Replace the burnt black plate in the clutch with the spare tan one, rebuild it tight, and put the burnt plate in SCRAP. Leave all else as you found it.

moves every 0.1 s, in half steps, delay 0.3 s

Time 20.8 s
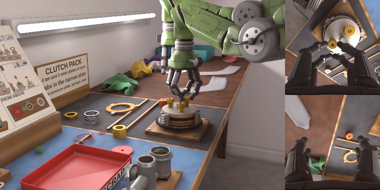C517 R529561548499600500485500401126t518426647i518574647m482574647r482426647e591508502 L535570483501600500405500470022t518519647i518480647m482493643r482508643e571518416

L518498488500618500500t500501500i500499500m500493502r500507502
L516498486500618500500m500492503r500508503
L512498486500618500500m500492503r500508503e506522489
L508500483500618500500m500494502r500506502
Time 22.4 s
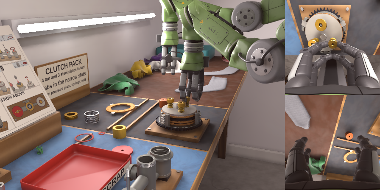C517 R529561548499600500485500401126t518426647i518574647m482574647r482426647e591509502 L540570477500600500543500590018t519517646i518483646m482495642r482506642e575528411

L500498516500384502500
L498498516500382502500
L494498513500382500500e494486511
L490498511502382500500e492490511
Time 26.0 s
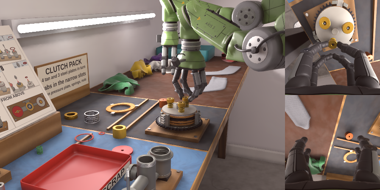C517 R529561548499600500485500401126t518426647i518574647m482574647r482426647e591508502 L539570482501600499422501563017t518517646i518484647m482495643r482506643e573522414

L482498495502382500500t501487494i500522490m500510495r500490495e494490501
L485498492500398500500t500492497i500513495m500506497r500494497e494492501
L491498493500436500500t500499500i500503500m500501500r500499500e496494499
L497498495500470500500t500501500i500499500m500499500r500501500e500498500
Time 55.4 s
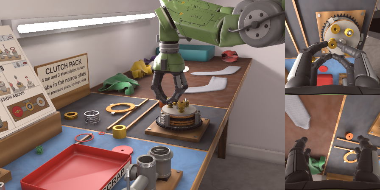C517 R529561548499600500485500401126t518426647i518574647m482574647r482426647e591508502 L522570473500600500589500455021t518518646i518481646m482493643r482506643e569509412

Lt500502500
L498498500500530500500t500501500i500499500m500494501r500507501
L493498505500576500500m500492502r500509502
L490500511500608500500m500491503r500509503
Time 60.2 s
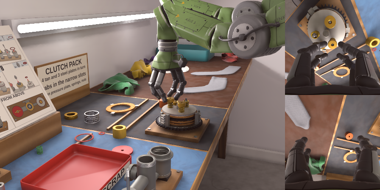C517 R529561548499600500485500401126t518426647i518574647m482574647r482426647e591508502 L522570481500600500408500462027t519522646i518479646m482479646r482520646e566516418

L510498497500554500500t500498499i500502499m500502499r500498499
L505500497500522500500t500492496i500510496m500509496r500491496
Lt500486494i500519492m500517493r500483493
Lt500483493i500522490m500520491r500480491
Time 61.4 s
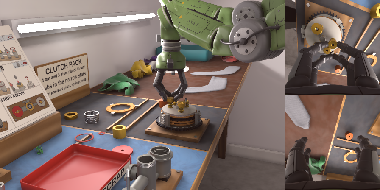C517 R529561548499600500485500401126t518426647i518574647m482574647r482426647e591508502 L524570482501600499400501505017t519517646i518484646m482494642r482505642e567518419

L488498484500380500500
L490498482502380500500
L495498479500380500500
L499498478500380500500
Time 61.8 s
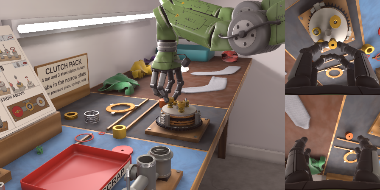C517 R529561548499600500485500401126t518426647i518574647m482574647r482426647e591508502 L520570480500600500431500427017t518517646i518484646m482494642r482506642e566514418

L503498478500380500500
L507496479500382500500
L511498481500382500500
L514498484500380500500t500485494i500522491m500510495r500490495
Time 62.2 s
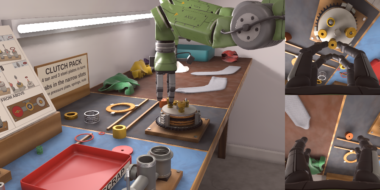C517 R529561548499600500485500401126t518426647i518574647m482574647r482426647e591508502 L519570476500600500521500402017t518517646i518483646m482494642r482506642e567510415

L512496488500406500500t500493498i500511497m500505498r500495498
L507498493500446500500t500501500i500501500m500500501r500500501
L500498498500508500500t500501500i500499500m500499500r500501500
L493498505500570500500t500501499i500499499m500499499r500501499
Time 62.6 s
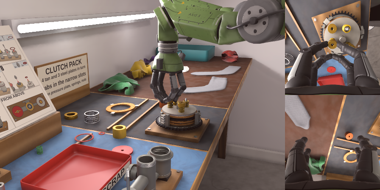C517 R529561548499600500485500401126t518426647i518574647m482574647r482426647e591508502 L521570474500600500581500442018t518516646i518483646m482494642r482506642e568507413

L491500509500608500500t500502499i500499499m500498499r500502499
L490500513500618500500t500503500i500498500m500497500r500503500
L494498515500620500500t500503500i500498499
L500498516500620500500t500501500i500498500m500496501r500504501
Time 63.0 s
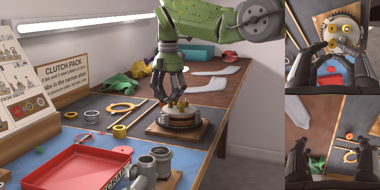C517 R529561548499600500485500401126t518426647i518574647m482574647r482426647e591508502 L520570474500600500569500428023t518519646i518480646m482492642r482507642e568507413

L504498517500620500500i500500501m500492502r500508502
L506498515500620500500i500500501m500491503r500509503
L510498514500620500500t500500501m500492503r500508503
L512500512500620500500t500501501m500495502r500506502
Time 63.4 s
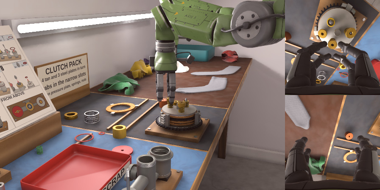C517 R529561548499600500485500401126t518426647i518574647m482574647r482426647e591508502 L519570478500600500480500402027t518521646i518478646m482487643r482512643e566510417

L515498510502620500500m500497501
L517498507502618500500t500499500i500501500m500499501r500501501
L520498501500618500500t500494500i500505500m500504501r500496501
L521500497500620500500r500495500
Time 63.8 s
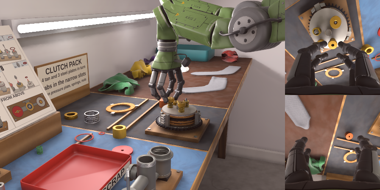C517 R529561548499600500485500401126t518426647i518574647m482574647r482426647e591508502 L521570481500600500418500443028t518522647i518478647m482480646r482520646e566512418

L515500496500594500500t500497500i500505500m500506500r500494500
L510500497500554500500t500495498i500505498m500505498r500495498
L500498498500492500500t500489496i500513495m500513495r500488495
L492498499500430500500t500485494i500520492m500518492r500482492
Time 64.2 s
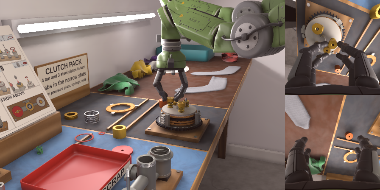C517 R529561548499600500485500401126t518426647i518574647m482574647r482426647e591508502 L524570481500600500403500523022t519519647i518481647m482482647r482518647e567516418

L486498498500392500500t500490496i500512496m500507497r500493497
L482498495500382500500t500491497i500510497m500500499r500499500
L483498492500380500500t500489496i500512495m500502499r500498499
L486498488500380500500t500488495i500515494m500505498r500495498
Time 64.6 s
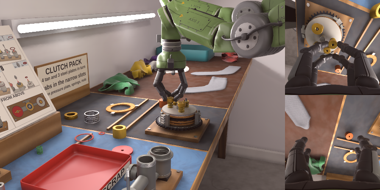C517 R529561548499600500485500401126t518426647i518574647m482574647r482426647e591508502 L524570482500600500400500505018t518518647i518484646m482494643r482506643e567516418

L488498484500380500500t500487495i500518493m500507497r500493497
L492498483500380500500t500485494i500520492m500509496r500491496
L495498481500380500500t500484493i500522490m500511495r500490495
L499498480500380502500
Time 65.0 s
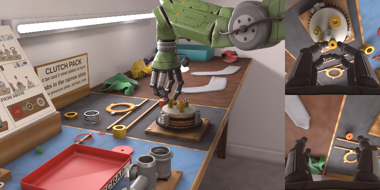C517 R529561548499600500485500401126t518426647i518574647m482574647r482426647e591508502 L520570480500600500431500428018t518517647i518483646m482494643r482506643e566511418

L503498480500380502500m500510495
L507498481500380500500
L511498481500380500500
L512498484500382500500t500485494i500521491
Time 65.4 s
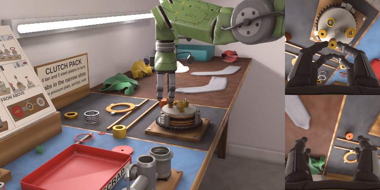C517 R529561548499600500485500401126t518426647i518574647m482574647r482426647e591508502 L519570477500600500510500401018t518517646i518483646m482494642r482506642e566508416

L512498488500406500500t500493497i500510496m500505498r500495498
L507498491500446500500t500501500i500501500m500500501r500500501
L505498495500478500500i500499500m500499500r500501500
Lt500502500i500499500m500499500r500502500
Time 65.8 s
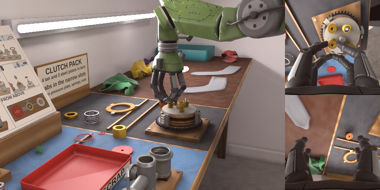C517 R529561548499600500485500401126t518426647i518574647m482574647r482426647e591508502 L521570474500600500581500442018t518517646i518483646m482494642r482506642e568504413

Lt500502499i500499499m500498499r500502499
Lt500503500i500498500m500497500r500503500
Li500497500m500496500r500503500
L500498500500510500500
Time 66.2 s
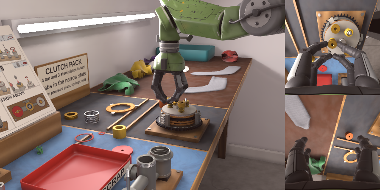C517 R529561548499600500485500401126t518426647i518574647m482574647r482426647e591508502 L522570473500600500590500455023t518519647i518480647m482493643r482508643e569503412

L495498503500552500500i500499500m500493501r500506501
L491498509502594500500m500492503r500508503
L488500512502616500500m500492503r500508503
L492500513500620500500m500494502r500506502
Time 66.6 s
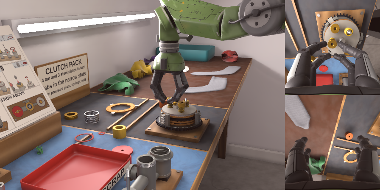C517 R529561548499600500485500401126t518426647i518574647m482574647r482426647e591508502 L521570473500600500586500450028t518521647i518478647m482489643r482511643e569503412

L496498516500620500500r500504501
L502498516500620500500
L506498515500620500500
L508498515500618500500m500499500
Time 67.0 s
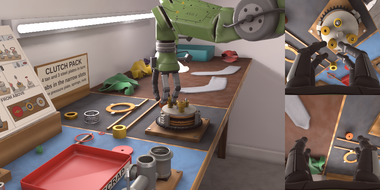C517 R529561548499600500485500401126t518426647i518574647m482574647r482426647e591508502 L519570476500600500522500402028t518522647i518478647m482480646r482520646e567506415

L512500514500620500500r500501500
L513500510502620500500
L515500506502618500500
L518498505500618500500t500497500i500503500m500503500r500497500
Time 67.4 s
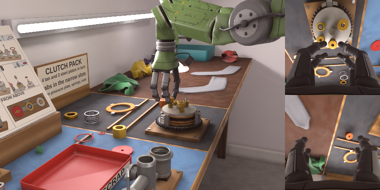C517 R529561548499600500485500401126t518426647i518574647m482574647r482426647e591508502 L520570480500600499432500427028t518522647i518478647m482479646r482521646e566509418

L520498501500620500500t500495500i500505500m500504500r500496500
L519498497500610500500t500495500i500505500m500504500r500496500
L513498496500574500500t500499500i500505500m500504500r500496500
L507498497500526500500t500498499i500502499m500500501r500499500
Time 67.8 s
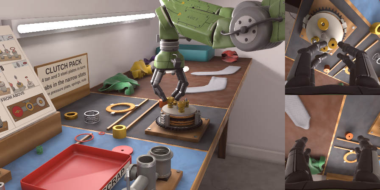C517 R529561548499600500485500401126t518426647i518574647m482574647r482426647e591508502 L523570482500600500400500492025t518520647i518479647m482480646r482520646e566512418

L496500499500460500500t500492497i500510496m500508497r500492497
L488500500500408500500t500485494i500518492m500516493r500484493
L484498498502384500500t500482492i500523490m500520490r500480491
L483498493500380500500t500483493m500514494r500486494
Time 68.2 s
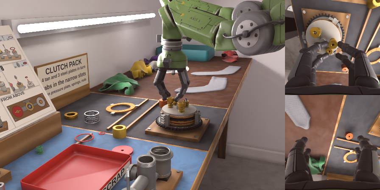C517 R529561548499600500485500401126t518426647i518574647m482574647r482426647e591508502 L525570481500600499403500524021t518519647i518482646m482484646r482516646e567514418

L485498490500380500500t500483493
L488496486500382502500
L490496484500380502500
L492498483500380500500
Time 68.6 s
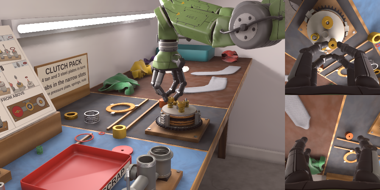C517 R529561548499600500485500401126t518426647i518574647m482574647r482426647e591508502 L521570481501600500412501453018t518517646i518483646m482494642r482505642e566511418

L497498481500380500500
L501498480500380500500
L505498480500380500500
L507498481500382500500
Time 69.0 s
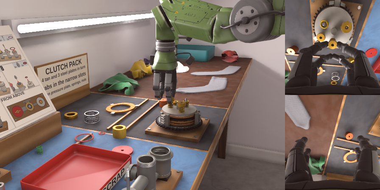C517 R529561548499600500485500401126t518426647i518574647m482574647r482426647e591508502 L519570478500600500478500402018t518517646i518483646m482494642r482506642e566507417

L511498481500380500500
L512498486500390500500t500488496i500516494m500507497r500493497
L510498489500426500500t500497499i500505499m500502499r500498499
L505498495500474500500t500501500i500499500m500499500r500501500
